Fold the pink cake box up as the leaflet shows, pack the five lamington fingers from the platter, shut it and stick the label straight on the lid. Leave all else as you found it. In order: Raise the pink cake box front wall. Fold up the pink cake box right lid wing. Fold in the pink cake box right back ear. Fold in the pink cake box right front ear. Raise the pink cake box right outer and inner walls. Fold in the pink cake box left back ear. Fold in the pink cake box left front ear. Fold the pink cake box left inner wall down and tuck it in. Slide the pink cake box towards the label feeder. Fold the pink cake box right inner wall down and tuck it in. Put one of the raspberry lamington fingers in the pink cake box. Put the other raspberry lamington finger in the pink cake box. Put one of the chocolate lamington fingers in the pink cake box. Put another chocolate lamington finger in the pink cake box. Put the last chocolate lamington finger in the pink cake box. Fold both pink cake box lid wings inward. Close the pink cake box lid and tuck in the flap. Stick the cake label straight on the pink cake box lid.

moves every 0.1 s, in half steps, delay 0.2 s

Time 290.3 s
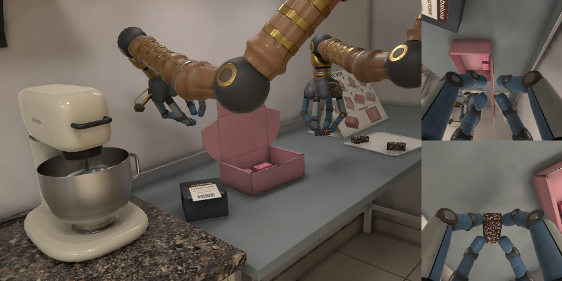C516 R592590575501600500418501557046t500467679i534502679m500532677r468500678e618529474 L481561534547582534412541523032t500526679i525500679m500474679r475500679e514526432

R440498466500472502500e496494494
R436498464500474500500m500497499r503501499
R431498460500482500500
R427500457500488502500
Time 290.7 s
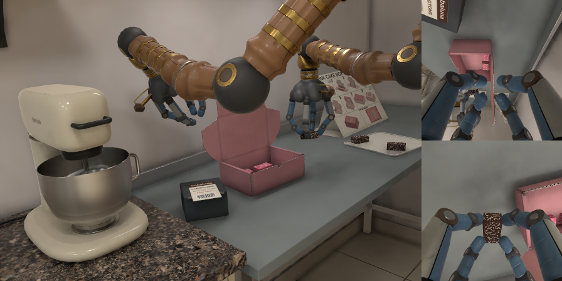C516 R578589568500600501407500537046t500467679i534502679m500532677r468500678e620529472 L481561534546582534412541523032t500526679i525500679m500474679r475500679e514526432

R423502453500492502500
R419502451500492502500e473474492
R421504451500492502500
R423506453500492502500
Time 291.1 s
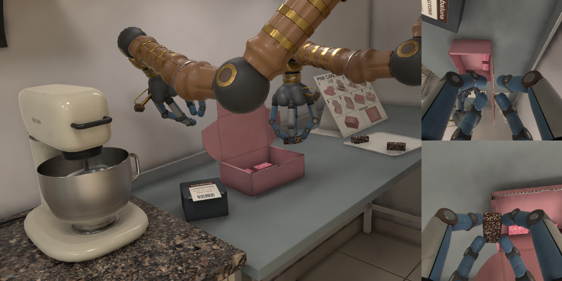C516 R562590558501600501404501527045t500467679i534502679m501532677r468500678e617526469 L481561534546582534412541523032t500526679i525500679m500474679r475500679e514526432

R425506455500492502500e472476500
R429504456500492502500
R437506462500492502500
R446516467500494502500
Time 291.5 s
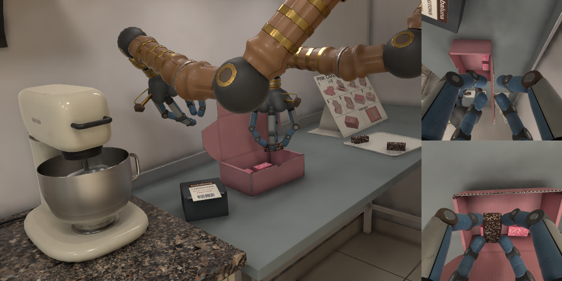C516 R544591548501600501402501520045t500467679i534502679m501532677r468500677e612521468 L481561534546582534412541523032t500526679i525500679m500474679r475500679e514526432

R456542475500496502500
R467566482e487500521
R483576491
R498570498
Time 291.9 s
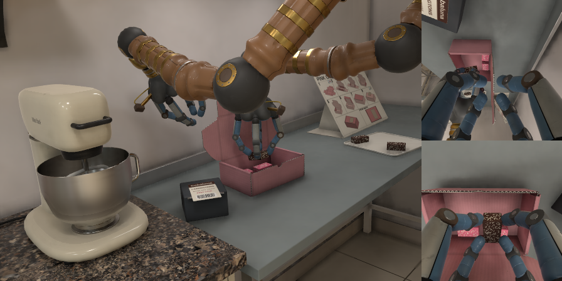C516 R531597540501600501401501516045t500467679i534502679m501532677r468500677e608518470 L481561534546582534412541523032t500526679i525500679m500474679r475500679e514526432

R506558502
R506544502
R504530500
R504520500t500504498i494495498m497498499r502502499
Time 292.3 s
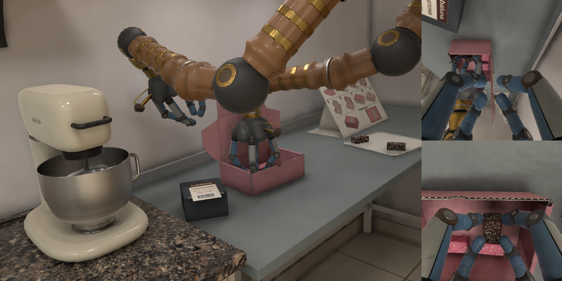C516 R528612539501600501401501516045t500467679i534502679m501532677r468500677e608521475 L481561534546582534412541523032t500526679i525500679m500474679r475500679e514526432

R504518500
R502514502t500504499i495497499m496498500
Rt500501500i499499500m499499500r501501500
Rt500499500i501500500m500499500r501500500
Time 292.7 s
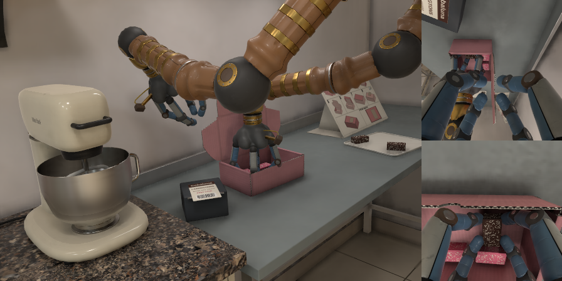C516 R528617539500600501401500516046t500466679i535501679m503532677r468497677e609522476 L481560534546582534412541523032t500526679i525500679m500474679r475500679e514526432

Rt500498500i502500500m500500499r499500500
Rt500498500i502500500m499501500r498501500
Rt500497500i503500500m499503500r497501500
Rt500494500i505499500m498506501r494502500
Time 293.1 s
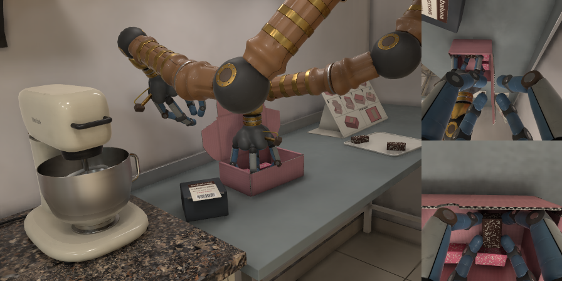C516 R528617539500600501401500516048t500465679i536501679m504532677r468496677e609523476 L481561534547582534412541523032t500526679i525500679m500474679r475500679e514526432

Rm497509501r492503501
R504498500t500497499i502499499m497507501r494502501
Rm498503501r497501501
Rt500501500
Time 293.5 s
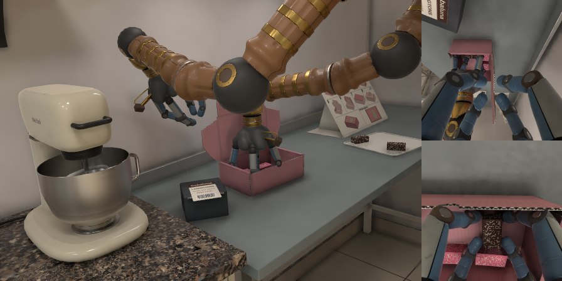C516 R528618539500600501401500516059t500459679i540500679m502538678r462498677e609523476 L481561534547582534412541523032t500526679i525500679m500474679r475500679e514526432

Ri500500501r500501501
Ri500500501
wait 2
R502480500e488488497
R502458502
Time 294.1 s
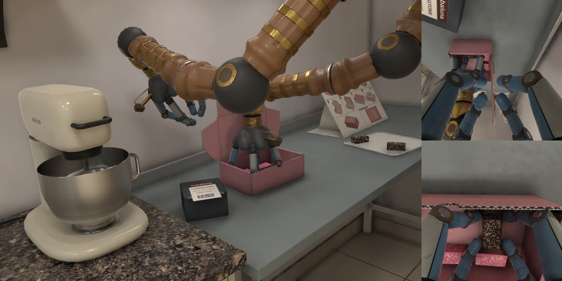C516 R528618539500600501401500516061t500460679i541500679m500541678r459500679e609523476 L481561534547582534412541523032t500526679i525500679m500474679r475500679e514526432

R506438502
R512426505
R525420514e493484482
R542424523
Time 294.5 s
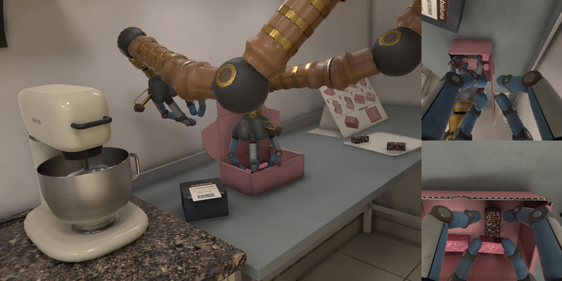C516 R528607539500600501401500516061t500460679i541500679m500541678r459500679e609521473 L481561534547582534412541523032t500526679i525500679m500474679r475500679e514526432

R558444532500498498500
R571466540500494498500
R581480547498492498500e518520507
R585486547498492498500
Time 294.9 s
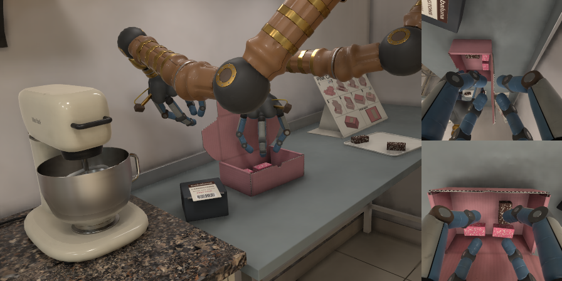C516 R538593545500600501401499514061t500460679i541500679m500541678r459500679e610520469 L481561534547582534412541523032t500526679i525500679m500474679r475500679e514526432

R587490547500492498500
R589490548500492498500e525528516
R593492548500492498500
R593496544500492498500
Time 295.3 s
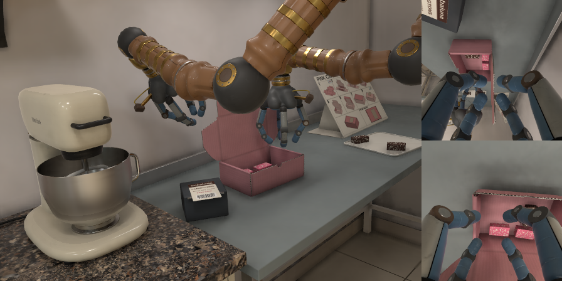C516 R556590555500600501400500508061t500460679i541500679m500541678r459500679e617526470 L481561534547582534412541523032t500526679i525500679m500474679r475500679e514526432

R593500538500492500500e516514507
R592502534500492500500t500499500i501500500r499500500e487484487
R592502528500490498500e465464478
R590502526500490498500e457462485
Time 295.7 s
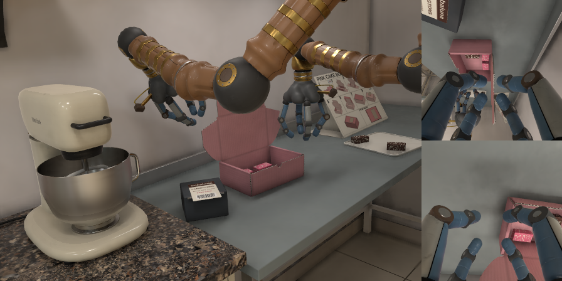C516 R576590565499600501400499501061t500460679i541500679m500541678r459500679e624532472 L481560534547582534412541523032t500526679i525500679m500474679r475500679e514526432

R590504526500490498500e462470496
R594506528500490496500m500501501e476486508
R594508528500490498500
R594508528502490498500m500501500e513520519
